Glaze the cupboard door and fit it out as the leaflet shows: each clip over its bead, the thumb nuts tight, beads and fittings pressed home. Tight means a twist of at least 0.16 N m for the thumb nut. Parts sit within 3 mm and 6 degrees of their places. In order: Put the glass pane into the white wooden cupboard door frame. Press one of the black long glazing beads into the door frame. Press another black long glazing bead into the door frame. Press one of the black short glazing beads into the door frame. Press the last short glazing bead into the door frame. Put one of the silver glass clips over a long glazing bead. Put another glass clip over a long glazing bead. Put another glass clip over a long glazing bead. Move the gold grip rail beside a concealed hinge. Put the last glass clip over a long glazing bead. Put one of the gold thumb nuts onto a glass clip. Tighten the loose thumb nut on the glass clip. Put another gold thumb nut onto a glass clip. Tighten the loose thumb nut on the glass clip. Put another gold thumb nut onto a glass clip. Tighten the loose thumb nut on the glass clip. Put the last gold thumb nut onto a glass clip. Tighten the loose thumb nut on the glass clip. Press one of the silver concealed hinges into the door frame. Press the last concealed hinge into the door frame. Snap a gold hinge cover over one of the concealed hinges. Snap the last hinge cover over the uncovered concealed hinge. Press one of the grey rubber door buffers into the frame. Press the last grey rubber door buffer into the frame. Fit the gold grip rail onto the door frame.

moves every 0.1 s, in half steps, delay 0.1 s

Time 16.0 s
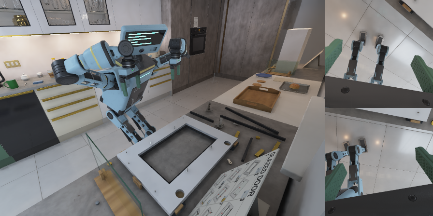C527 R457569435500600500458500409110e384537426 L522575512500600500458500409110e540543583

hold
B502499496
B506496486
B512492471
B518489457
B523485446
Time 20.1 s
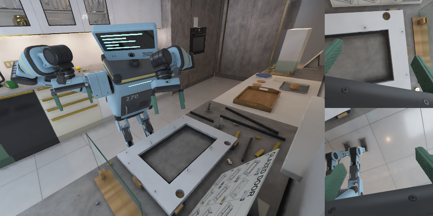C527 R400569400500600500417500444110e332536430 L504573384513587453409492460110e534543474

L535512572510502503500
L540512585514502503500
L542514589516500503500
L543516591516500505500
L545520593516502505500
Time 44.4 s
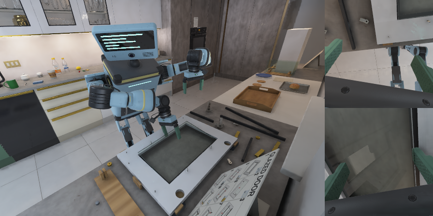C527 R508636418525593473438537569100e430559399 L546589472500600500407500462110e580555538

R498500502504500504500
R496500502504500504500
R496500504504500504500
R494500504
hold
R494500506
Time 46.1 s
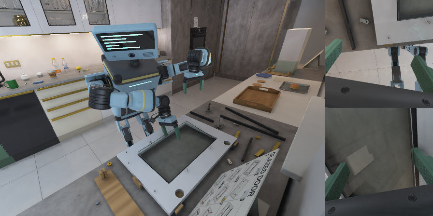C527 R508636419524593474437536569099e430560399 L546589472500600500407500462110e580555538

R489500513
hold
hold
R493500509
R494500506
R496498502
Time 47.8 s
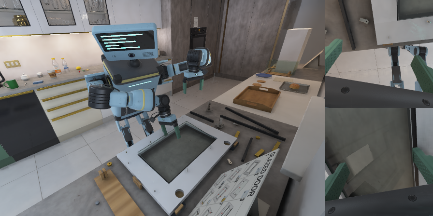C527 R508635419524593473437536569101e429559399 L545588472500600500407500462110e580555538

R502496500496500496500
R502494500
R502494500498500496500
hold
hold
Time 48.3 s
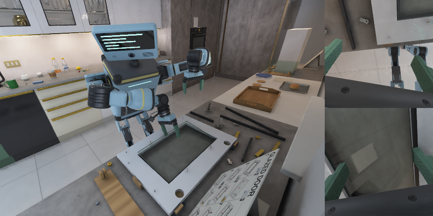C527 R507634419527592471438540568100e429558399 L545588472500600500407500462110e580555538

hold
R500500500
R500502500
hold
R500502500
hold
R500500500
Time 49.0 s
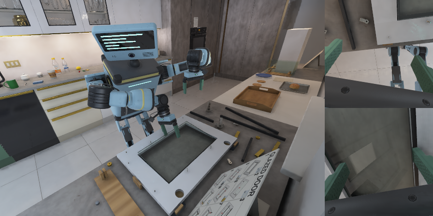C527 R507635419527592471438540568100e429559399 L546588472500600500407500462110e580555538

R500498500
R498498500
R498498502
hold
hold
R500498500
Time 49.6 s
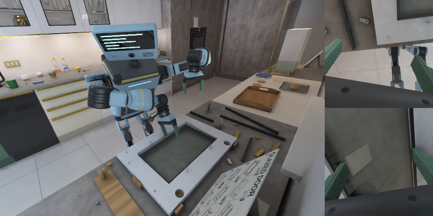C527 R507635420527592471438540568100e429559399 L545588472500600500407500462110e580555538

R498498500
R498498502
hold
R498502502
R498502502
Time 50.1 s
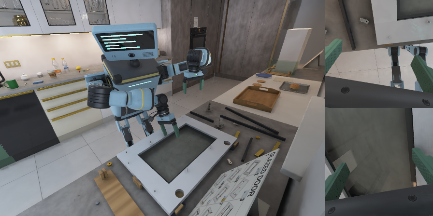C527 R507634420527592471438540568100e429558399 L546588472500600500407500462110e580555538

R496502504
R496500504
hold
hold
hold
R500494500 L502494500e502508496
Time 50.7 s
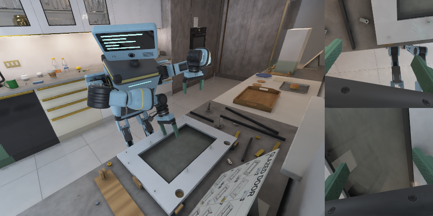C527 R506635420527592471438540568100e429558399 L546588472500600500407500462110e580555538

R500480500e494510494 L500480502e505518486
R500462498498500500500e487512493 L500464502e504516478
R500448498e486504497 L500450500498500498500e500508476
R500446500e488492501 L500448500e496498478
R500452500498500498500e490484505 L498452500e493484486
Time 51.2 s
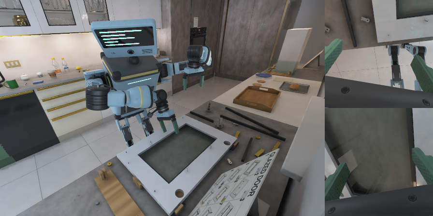C527 R506627420527591470438540567100e426560398 L546581472501600499407500462110e580558534

R500458500e490482507 L500456500e492472495
R500458500500500500500e491480509 L500458500e492462503
R500466500e491486511 L500466500e492464505
R500480502502500502500e491494513 L500478498502500502500e491468509
R498496502e493506511 L502494498e493480509
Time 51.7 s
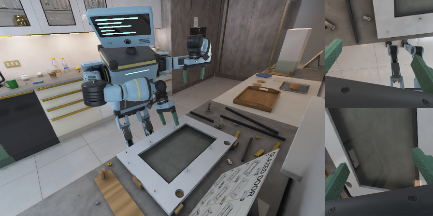C527 R506615420527591469439541567100e424555400 L546569472501600499407500462110e578550532

R498508502e496512504 L502506498
hold
hold
hold
hold
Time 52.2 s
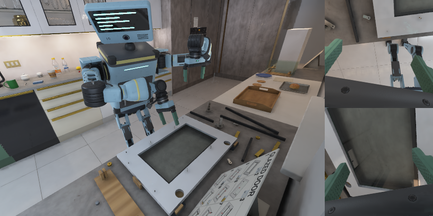C527 R506615421527592470438540568100e423556402 L546569472500600500407500462110e577548534

B501501493
B502501480
B504502465
B506503452
B508504441
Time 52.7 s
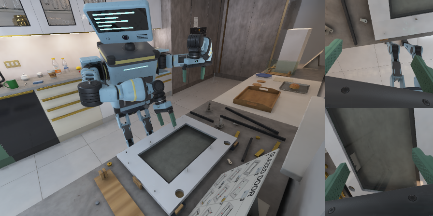C527 R501615417525592469442540571100e417556402 L544568466500600500405500468110e578548525

B508504433
L500500500 B509505428
B509505428
B509505429
B508504435
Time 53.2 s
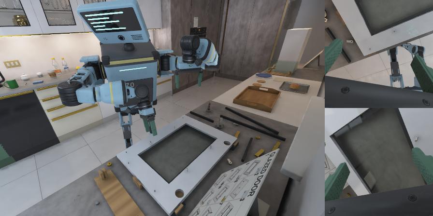C527 R477615401517592463461540583100e392556408 L530568438500600500400500492110e579548487

B507503444
R500498500 B505502455
B504502469
B502501484
hold
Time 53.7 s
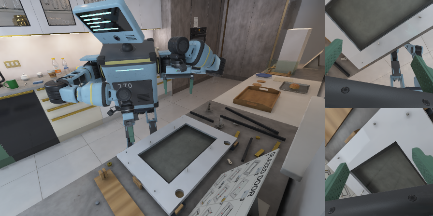C527 R456615393509592461478540589100e374556416 L515569419500600500401500511110e573548459

hold
hold
hold
hold
R498496498500490502510 L516506503500486500460e513492517
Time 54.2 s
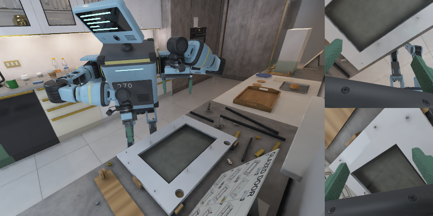C527 R455614393509592461479540589100e374556417 L515568419500600500401500512110e572548458

R496492498500480504500 L533510510500468500460e527484538
R496486498501470508500 L549514513500454500460e538474555
R496484498501464508500 L557516514500446500460e539472563
R494488498503462510500 L561520516500442500460e534490562
R496478494501460508500 L561512516498440500500
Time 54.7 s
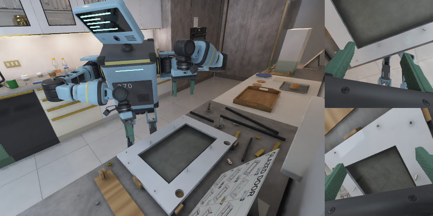C527 R454613393512592464459538583110e371554417 L524572421500600500402500481066e579544468

R496488498501460510500 L561522516500442500500
R494486498501462510500 L563522514500442500500
R494482498501462508500 L563518514500442500500
R494484500503462508500 L561516514500442500500
R494486500503462510500 L561518516500442500500
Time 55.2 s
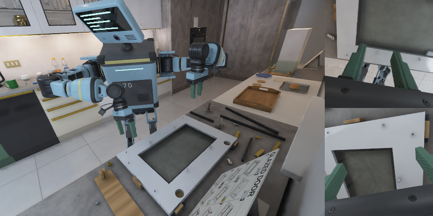C527 R453608392517594469429533562110e367549418 L541577425500600500427500432040e586546483

R494484496501460510500 L563520518500440500500
R494484496501462508500 L563520518500442500500
R492482497501462508500 L565518515500442500500
R492484497501462510500 L563518516502442500500
R492484497501460510500 L561520518500440500500
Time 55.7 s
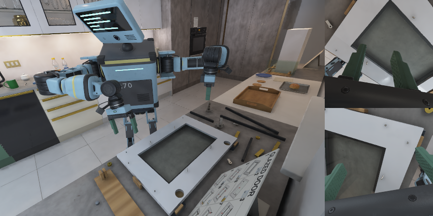C527 R451604392519595477409526533110e365546418 L558582430500600500473500404040e590548497

R494484498501460510500 L561520518500442500500
R492484499501462508500 L561520518500442500500
R492484499501462508500 L563520518500442500500
R492484499501462510500 L563522518500442498500
R494484500503460510500 L563522518500440498500
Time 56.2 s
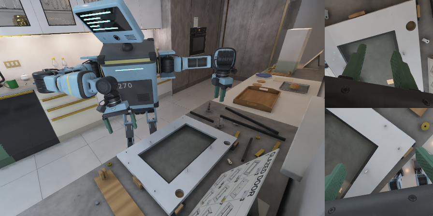C527 R449599391518597484402518498110e364544419 L575587434499600500528500404040e591550508

R492484501503460510500 L563524518500440500500
R492484499501462510500 L564522520500442500500
R492484497501462510500 L566520519500442500500
R492484499501460510500 L566520519500442500500e499508520
R492484499501460508500e506488500 L566520519500442498500
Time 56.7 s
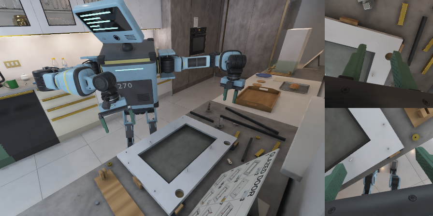C527 R447595391513599491408509462110e366542419 L592593440499600500574500433040e591550516

R492484499501462508500 L568520519500442498500
R492478495501462508500 L568518519500442500500e499502512
R490490497503462510500 L568526521500440500500
R492486497501464510500 L565520517500442498500
R494484498499472508500 L564518520500442498500
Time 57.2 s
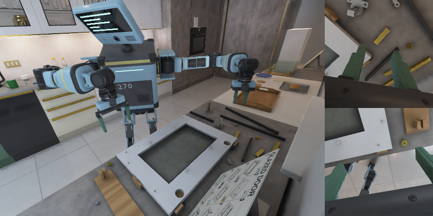C527 R444591390508600496427503431110e368540418 L610599445499600500599501483040e591551519

R496494498500480506500 L564524520500442500500
R498498498500490502500 L564524520500442500500
L564524520500442498500
L562524520500442498500
L559522518500444498500
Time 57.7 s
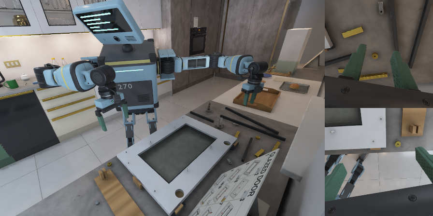C527 R443589390504600497439500421110e369539418 L628605450500600500593500537040e591551518

L547516515500456500500
L533510508500470500500
L516504503500486498500
hold
hold
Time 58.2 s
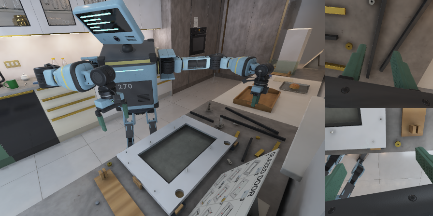C527 R443589390504600497439500421110e369539418 L639609453500600500574500567040e591552514

hold
L500518498500500500488
L500540498
R500500500 L502558498
L504570500
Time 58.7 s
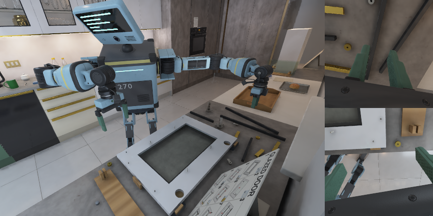C527 R443589390504600497439500421110e369539418 L638613453500600500574500567028e591552514

L502572500
L498572502
L498574502
L498576502
L500574500
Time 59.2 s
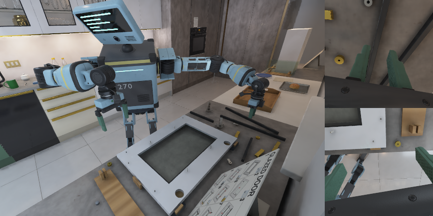C527 R443589390504600497439500421110e369539418 L639632454500600500574500567028e591555510

L498570498
L498554498500500500500
L500534500
L502516500
hold
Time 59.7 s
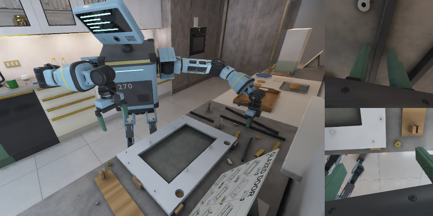C527 R443589390504600497439500421110e369539418 L638648453500600500574500567028e591560504

hold
hold
L498498498500500500472
L498496496
L498496498
hold
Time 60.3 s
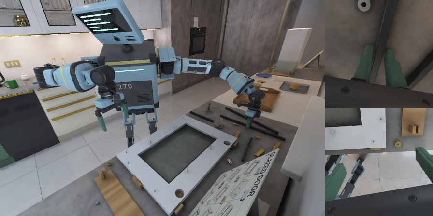C527 R443589390504600497439500421110e369539418 L638649453500600500574500567013e591560504

hold
hold
hold
L500476502
L498450502
L496428504
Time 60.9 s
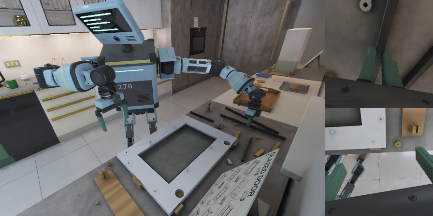C527 R443589390504600497439500421110e369539418 L638645453500600500574500567011e591560505

L488418507500502500500
L478414500500508500500
L463424491500516502500
L446450478502524502500
L433474467500530500500
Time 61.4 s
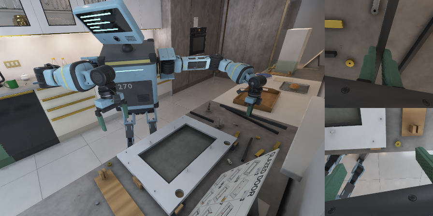C527 R443589390504600497439500421110e369539418 L632624453500600500580500560011e591552515

L429492461500534500500
L429498463500534502500
L427500461500534502500
L427500463500534500500
L425498461500536500500
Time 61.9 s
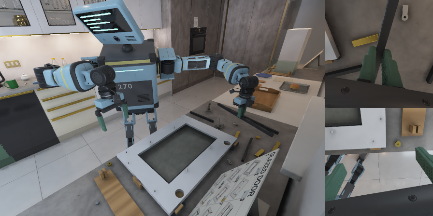C527 R443589390504600497439500421110e369539418 L613622442500600500594500533011e591552515

L425498461500536502500
L427496463500534502500
L425496461500534500500
L425496459500534500500
L427496457500534500500
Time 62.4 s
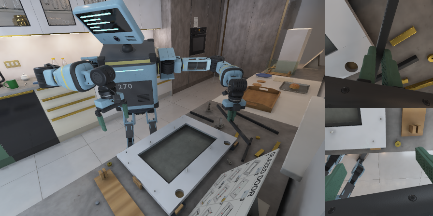C527 R443589390504600497439500421110e369539418 L593622432500600500600500500011e591554509

L428498451500532500500e496510448
L426504445500530502500e492508440
L426504441498528502500
L426510443500528500500
L426510443500528500500
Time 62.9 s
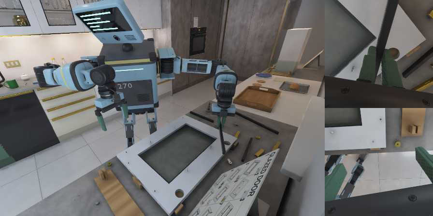C527 R443589390504600497439500421110e369538418 L573622418500600500596500471011e590557494

L428506443500526500500
L430506443500526500500e475510430
L432506443498526500500
L430504441498528500500
L430504443498528500500
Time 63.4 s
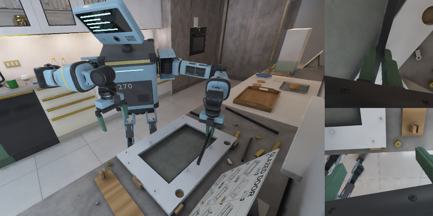C527 R443589390504600497439500421110e369539418 L554624402500600500586500448011e583562475

L426510441500528500500
L430516443500526500500
L440532452500524500500
L457550465500520500500
L479552481498514500500
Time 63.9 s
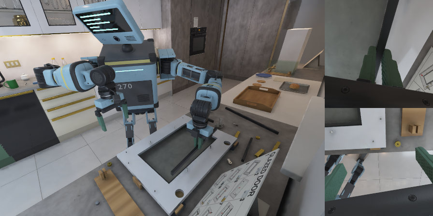C527 R443589390504600497439500421110e369539418 L536630388500600501570501429011e571566457

L492542495498508500500
L500522500
hold
L500500500
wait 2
L500502500
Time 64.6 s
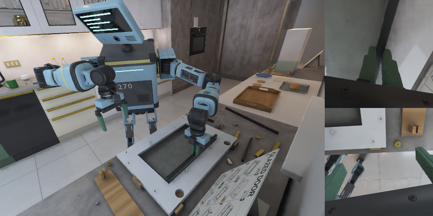C527 R443589390504600497439500421110e369539418 L534637386500600500567500426011e568570455

L500504498
L500504498
L500504498
L500504500500498500500
L502504500
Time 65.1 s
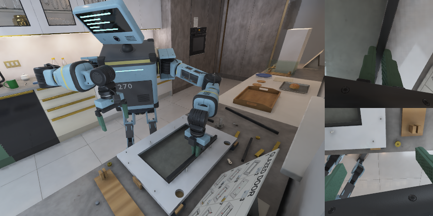C527 R443589390504600497439500421110e369539418 L534638386500600500567500426011e567570454

L502504498
L500506498
hold
L500504500
L502504500
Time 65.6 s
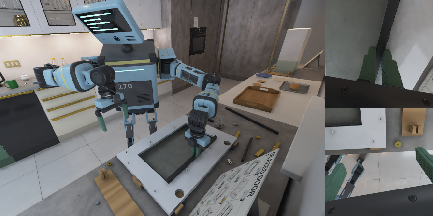C527 R443589390504600497439500421110e369539418 L534639385499600500567500426011e567571454

L502506500
L502506500502500498500
L502508502
hold
L500500500500500500500
L500500502502500498500
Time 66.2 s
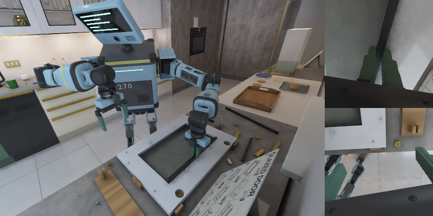C527 R443589390504600497439500421110e369539418 L534640385499600499567500426011e567571454

L500500500
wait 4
L502500502
hold
L502500502
L502500502502500498500
L502502502
hold
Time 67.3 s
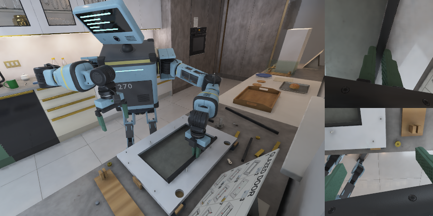C527 R443589390504600497439500421110e369539418 L535640386500600500567500426011e567571455

L500502502
L500502502
L500504502
L502506502
hold
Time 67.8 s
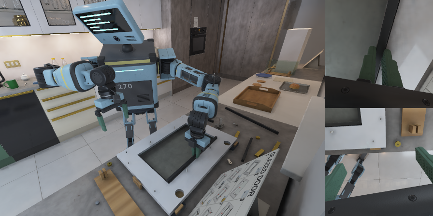C527 R443589390504600497439500421110e369539418 L534641386500600500567500426011e567571454

L502504500
L502504502
L502506502
L502508502
hold
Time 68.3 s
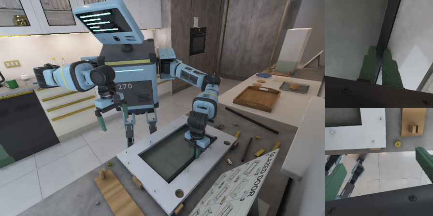C527 R443589390504600497439500421110e369539418 L534641386501600500567500426011e567572454

L502508502
hold
L500500500500500500500
L502500500
hold
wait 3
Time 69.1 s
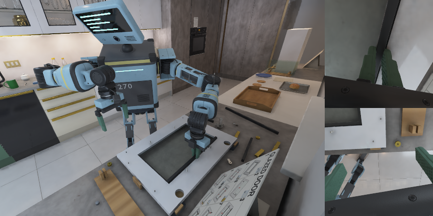C527 R443589390504600497439500421110e369539418 L534641386501600500567500426011e567572454

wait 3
L502500500
L504500498
hold
L504500498500500500500
L504500498
L506500498
hold
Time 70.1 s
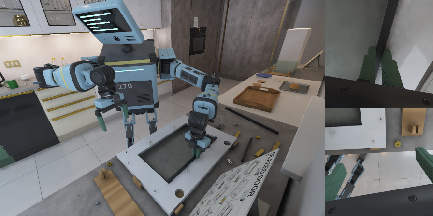C527 R443589390504600497439500421110e369539418 L535641385500600500567500426011e567572454

hold
L506500498
hold
L500500500
L502500502
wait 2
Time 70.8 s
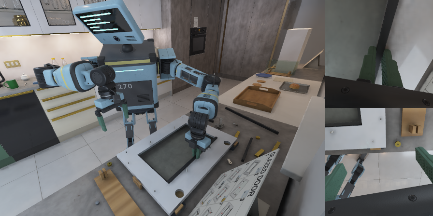C527 R443589390504600497439500421110e369539418 L535641385500600500567500426011e566572454

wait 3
L502504502
L502510502
L504516502
L504520502
L504524502
hold
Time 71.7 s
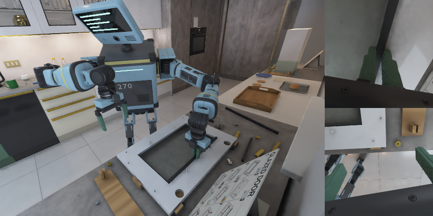C527 R443589390504600497439500421110e369539418 L535641385500600500567500426011e566572454

L504526502
hold
hold
hold
hold
L504524502
hold
hold
hold
L502522502
L502520502
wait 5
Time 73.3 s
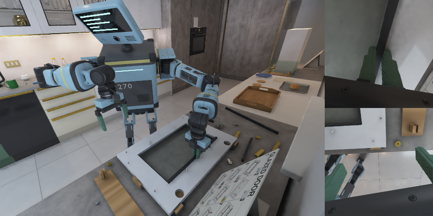C527 R443589390504600497439500421110e369539418 L535641385500600500567500426011e566572454

hold
L502516502
L502512502
L502510502
L502506502
L502504502
L502502502
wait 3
L504500502
L504498502
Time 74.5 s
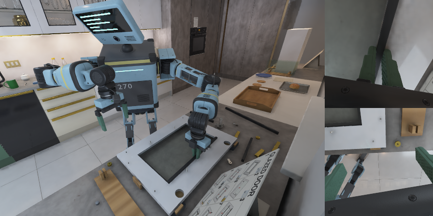C527 R443589390504600497439500421110e369539418 L535641385500600500567500426011e567572454

hold
hold
hold
hold
hold
L504500502500500500517
L504502502
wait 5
